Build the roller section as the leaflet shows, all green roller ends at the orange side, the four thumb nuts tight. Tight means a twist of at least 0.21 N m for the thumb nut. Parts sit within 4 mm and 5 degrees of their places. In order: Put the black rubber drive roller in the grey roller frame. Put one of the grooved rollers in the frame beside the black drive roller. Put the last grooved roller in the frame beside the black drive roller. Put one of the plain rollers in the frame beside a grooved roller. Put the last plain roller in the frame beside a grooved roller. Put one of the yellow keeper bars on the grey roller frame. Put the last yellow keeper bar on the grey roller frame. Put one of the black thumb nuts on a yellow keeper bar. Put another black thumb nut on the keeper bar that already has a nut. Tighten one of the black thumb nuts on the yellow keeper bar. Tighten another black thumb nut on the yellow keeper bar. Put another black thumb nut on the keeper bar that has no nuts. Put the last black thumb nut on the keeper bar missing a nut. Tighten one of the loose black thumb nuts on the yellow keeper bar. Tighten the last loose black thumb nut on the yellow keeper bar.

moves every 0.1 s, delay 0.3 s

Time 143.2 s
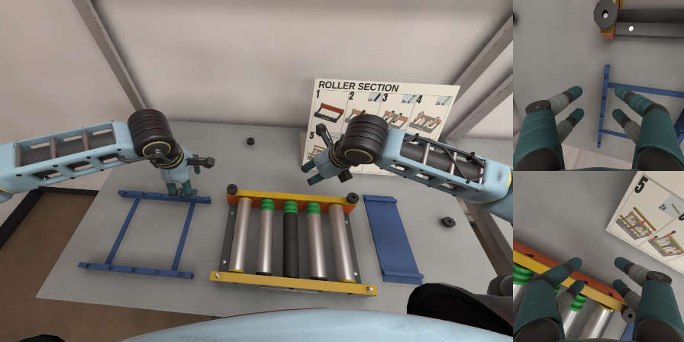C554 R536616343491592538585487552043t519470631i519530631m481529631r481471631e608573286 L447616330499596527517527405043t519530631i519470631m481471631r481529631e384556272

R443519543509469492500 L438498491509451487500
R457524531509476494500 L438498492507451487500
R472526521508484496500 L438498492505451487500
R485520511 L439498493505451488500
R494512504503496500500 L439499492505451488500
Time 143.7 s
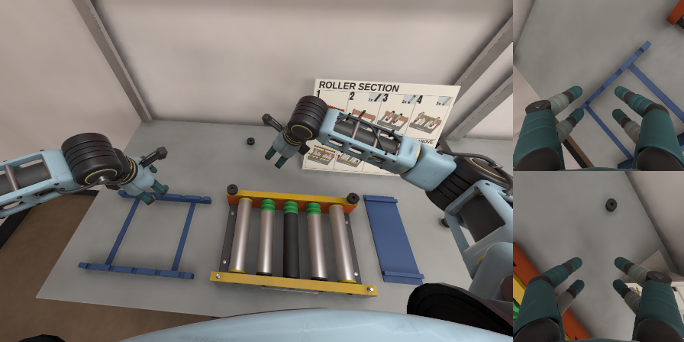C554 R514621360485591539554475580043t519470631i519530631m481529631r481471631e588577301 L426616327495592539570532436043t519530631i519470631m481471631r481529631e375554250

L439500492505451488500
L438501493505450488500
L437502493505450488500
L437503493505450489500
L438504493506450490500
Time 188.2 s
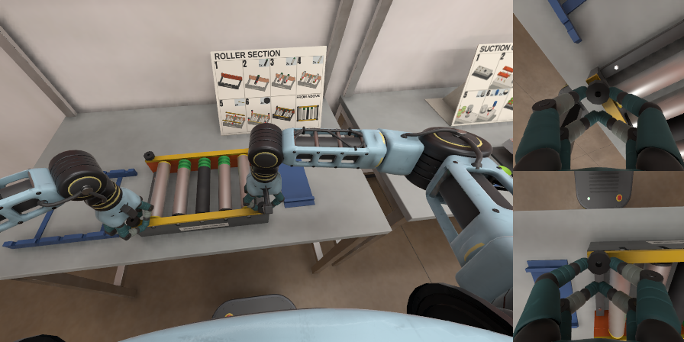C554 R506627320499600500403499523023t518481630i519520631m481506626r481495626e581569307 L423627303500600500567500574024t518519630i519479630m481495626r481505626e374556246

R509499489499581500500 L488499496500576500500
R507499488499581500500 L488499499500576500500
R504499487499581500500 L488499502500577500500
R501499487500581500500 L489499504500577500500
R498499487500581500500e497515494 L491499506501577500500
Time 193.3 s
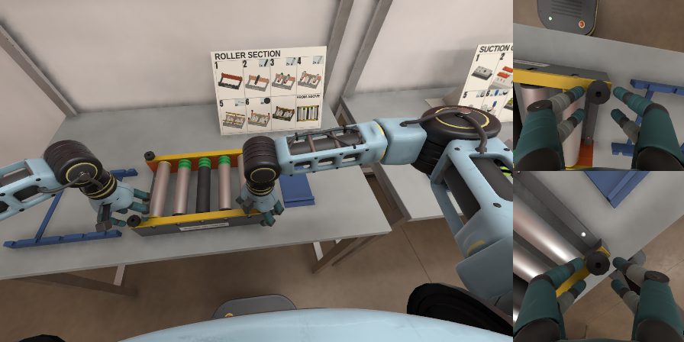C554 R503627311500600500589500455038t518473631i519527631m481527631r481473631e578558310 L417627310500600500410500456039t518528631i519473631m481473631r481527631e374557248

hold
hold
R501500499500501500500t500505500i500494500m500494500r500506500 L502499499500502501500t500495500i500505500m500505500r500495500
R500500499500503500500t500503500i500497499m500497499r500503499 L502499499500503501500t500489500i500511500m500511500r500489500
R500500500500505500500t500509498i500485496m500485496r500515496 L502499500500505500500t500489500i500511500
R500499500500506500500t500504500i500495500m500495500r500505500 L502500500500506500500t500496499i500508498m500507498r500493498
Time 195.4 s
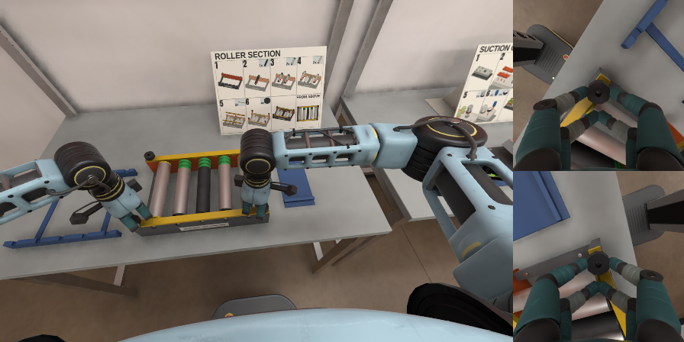C554 R501627318499600500448499415023t518480630i519519630m481505627r481495627e577565309 L423627308500600500455500589024t518520630i519479631m481495626r481505626e375557250

R513499503500577500500 L498499487500573500500
R514500500500578500500 L496499488500573500500
R514500498500578499500 L494499489500573500500
R513500495500578499500 L492499491500572500500
R512500493499577500500e509509493 L492499493500569500500
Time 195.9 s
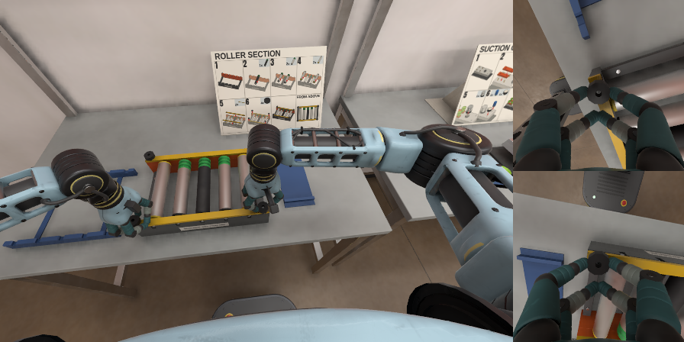C554 R504627320499600500400499492023t518481630i519520631m481505627r481495627e581568307 L423627304500600500540500592024t518520630i519480631m481495626r481505626e374556247

R510499491500577500500 L494499495500551500500
R509500490500574500500
R506499492500555500500
Rt500521491m500481488r500519488
hold
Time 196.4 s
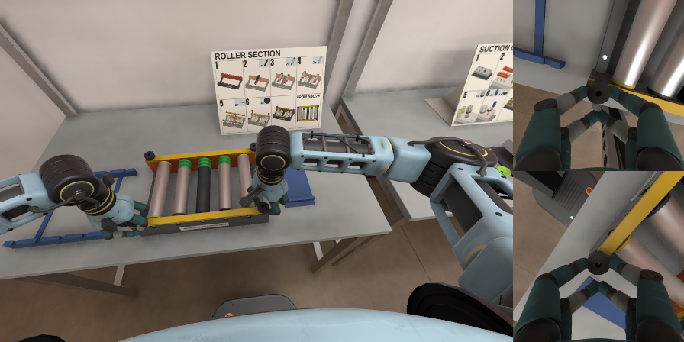C554 R509627318500600500452500588023t518480630i519520631m481505627r481495627e584572304 L420627301500600500597500525024t518520630i519480631m481495626r481505626e373555243

L501499499
hold
hold
R502500498500506500500
R502500497500513500500
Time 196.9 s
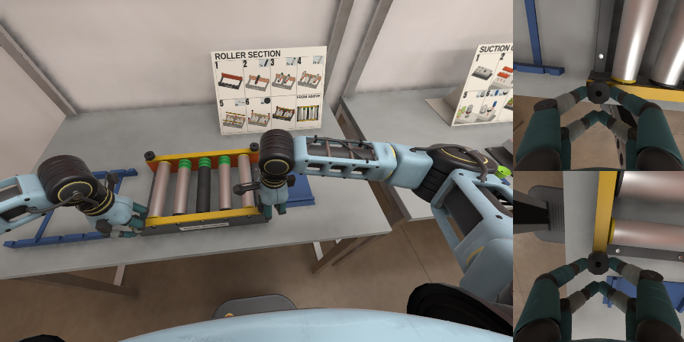C554 R509627316500600500478500597023t518480630i519519631m481505627r481495627e585574304 L420627301500600500598500522024t518520630i519480631m481495626r481505626e373555243

R502499496500523500500
R502499494500531500500
R502499493500536500500
R501500493500539501500e500505497
R501500493500540501500
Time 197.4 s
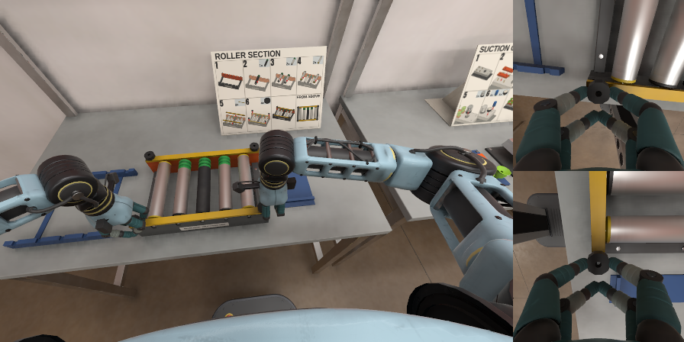C554 R509627316500600500497500600023t518480630i519519631m481505627r481495627e585575303 L420627301500600500598500522024t518520630i519480631m481495626r481505626e373555243

R500500493500541500500
R499499493499541500500
R498499493499540500500
R499500494500533500500
R499500495500526500500
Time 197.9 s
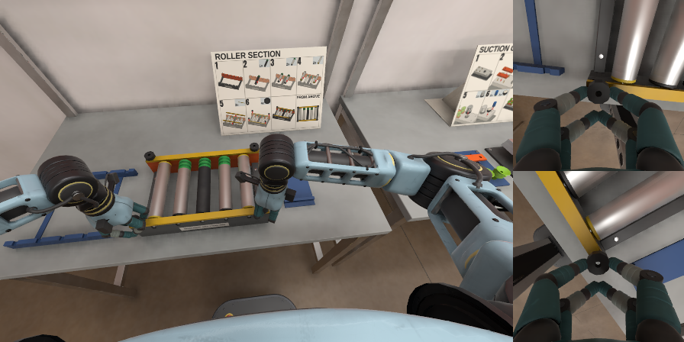C554 R509627313500600500547500588024t517480630i519520631m481505627r481495627e585578302 L420627301500600500598500522024t518520630i519480631m481495626r481505626e373555243

R499500496500519500500
R501499500500495500500
R500499502t502522491i500465481
Lt500477490i500537479
hold
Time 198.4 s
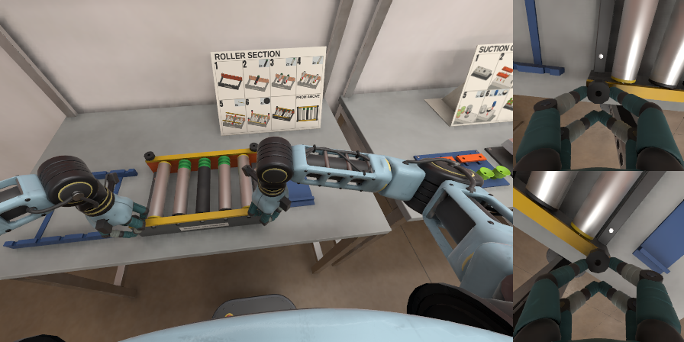C554 R508628312500600500572500569023t517480630i519519631m481505627r481495627e583580301 L420627302500600500598500522024t518520630i519480631m481495626r481505626e373555244

hold
L500499499500506500500
L499499499500512500500
L497499499500522500500
L496499499500529500500
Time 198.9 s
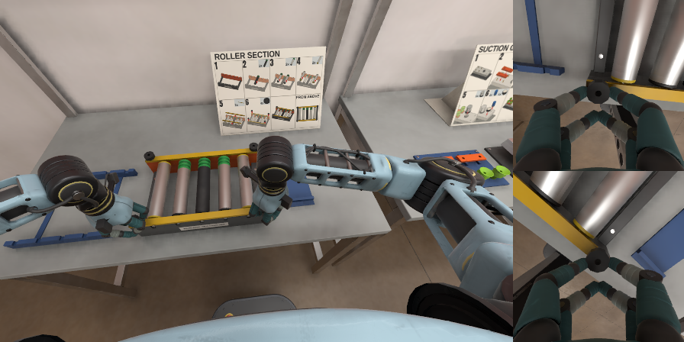C554 R509627312501600500565500576023t518480630i519519631m481505627r481495627e583580301 L420627302500600500598500520024t518519630i519480631m481495626r481505626e373555244

L495499499500534500500
Rt500521492i499466482 L495499500500536500500
L495499500500537499500
L495499501500538499500
L495499502500538499500t500478491i500536480m500518489r500482489
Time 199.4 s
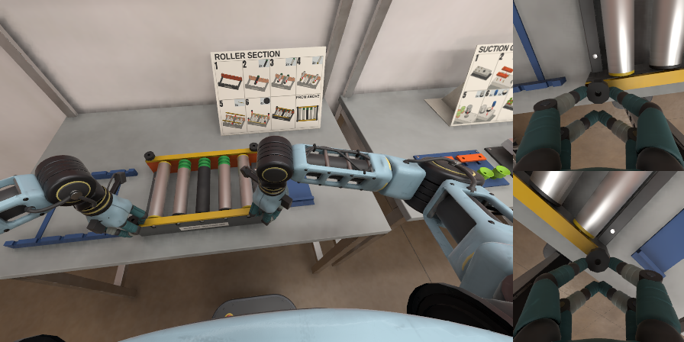C554 R509627312501600500566500576023t518480630i519519631m481505627r481495627e583580302 L418627302500600500599500485024t518519630i519480631m481495626r481505626e373555243

L495499502500538500500
L495499503501538500500
L496499503501538500500
L496499504500538500500
L497499504500536500500
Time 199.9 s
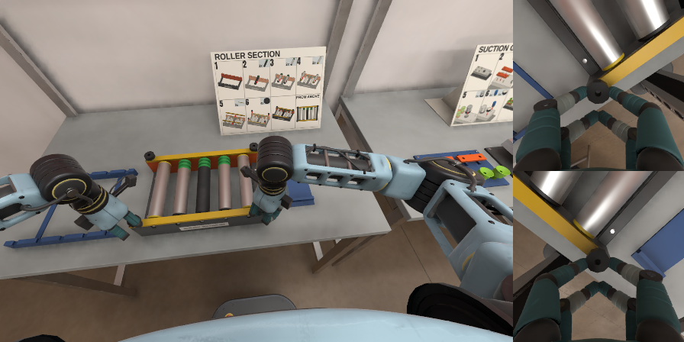C554 R509627312501600500566500575023t518480630i519519631m481505627r481495627e583580302 L416627303500600500579500439023t519519630i519480631m481495626r481505626e373555242

L498499504500530500500t499480492i501535481m500517490r500483490
L499500503500523500500
L499500502500518500500
L499499501500515500500
R500500499500500500500 L500500499500496500500i501534481m500516490r500484490
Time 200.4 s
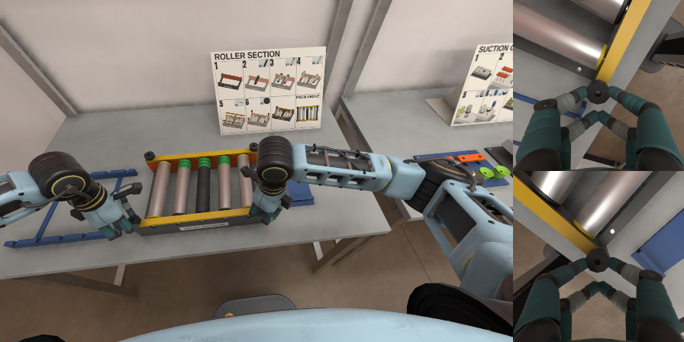C554 R509627312501600500566500575023t518480630i519519631m481505627r481495627e583580302 L415627304500600500545500411023t519519630i519480631m481495626r481505626e373555243

Li501534481
Li501534481
Li502534482
Li502534482
Rt500511497i499482493m500490495r500510495 Lt500489497i501518493m500509496r500491496
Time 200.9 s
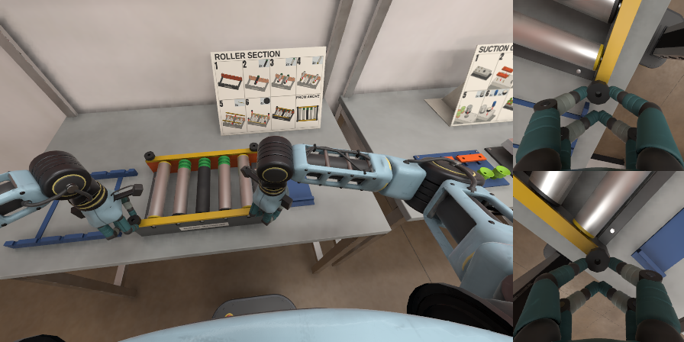C554 R509628312501600500566500575023t518480630i519519631m481505627r481495627e584580301 L415628304500600500544500410023t519519630i519480631m481495626r481505626e373555243

R499499500t499500500i500501500m500499500r500499500 L500499499t501500500i500500499m500501500r500500501
Rt500498500i500502500m500502500r500498500 Lt500502500i500498500m500498500r500502500
Rt500496500i500504500m500504500r500496500 Lt500504500i500496500m500496500r500504500
Rt501490500i500509500m500516502r500485502 Lt499510500i500491500m500485502r500515502
Rt501488500i500510500m500518503r500482503 Lt499511500i500490500m500482503r500518503
Rt501494500i500507500m500517503r500483503 Lt499505500i500495500m500483503r500517503
Rt500500501i500502500m500511502r500489502 Lm500489502r500511502
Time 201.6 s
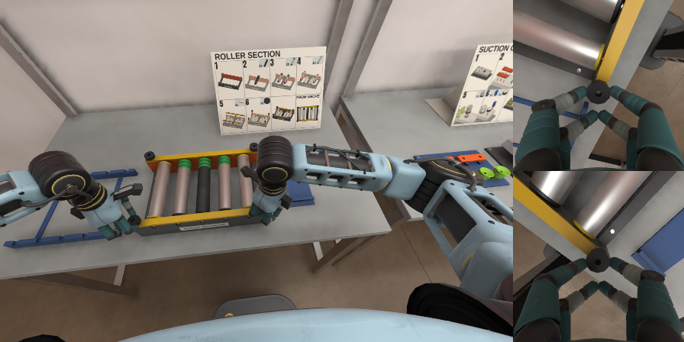C554 R509627312501600500566500575030t518476631i519523631m481508627r481491627e584580301 L415627304500600500545500411030t519523631i519477631m481492627r481509627e373555243

Rm500507501r500494501 Lm500493501r500507501
Rt500502500 Lm500496501r500504501
Rr500498500
hold
R501493499 L501493499
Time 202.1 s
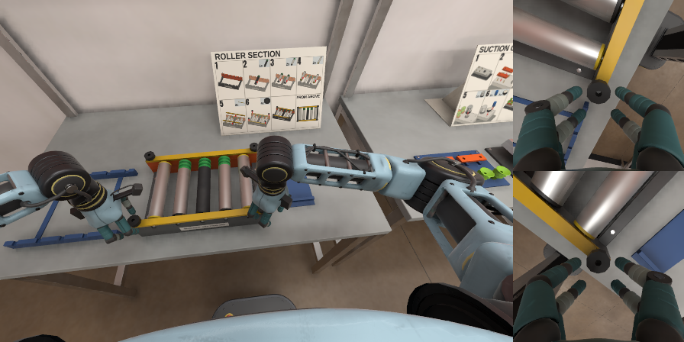C554 R509627312501600500566500575044t518470631i519530631m481528631r481473631e584580301 L415627304500600500545500411044t518530631i519470631m481472630r481528630e373555242

R501483499r500499500 L501482499
R503468500501500500500 L499466500501499501500
R506454501502500501500e504475510 L495451500503497502500
R515446507506500503500m500501500e517466507 L485444503509493504500
R528446513512500506500e534463497 L470446507516487508500
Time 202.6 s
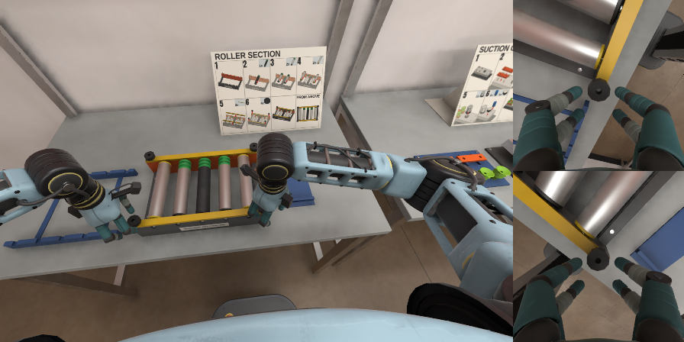C554 R509623312500600500566500576043t518470631i519530631m481529631r481471631e584578302 L415623304500600500545500411043t518530631i519470631m481471631r481529631e373554242

R540458519516499507500 L458459510522482510500
R549476524517499506500 L451477512524479511500
R549491525515499504500 L453492511522481510500
R542501522512500503500 L460501510519484508500
R529503516509500502500 L471504507514489505500
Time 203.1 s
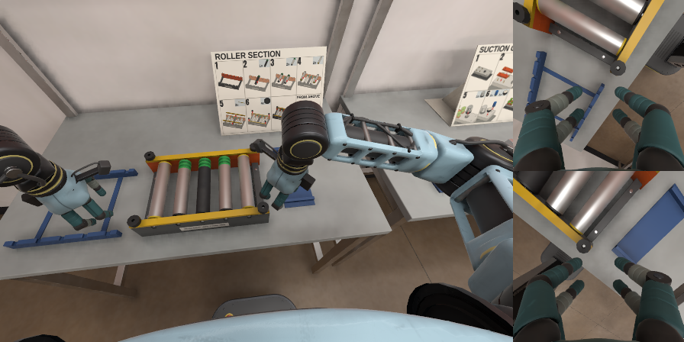C554 R519606318493599515565493575043t518470631i519530631m481529631r481471631e597567299 L403605308489598519558522422043t518530631i519470631m481471631r481529631e372548230

R517503509 L483503504
hold
R503500500
hold
hold
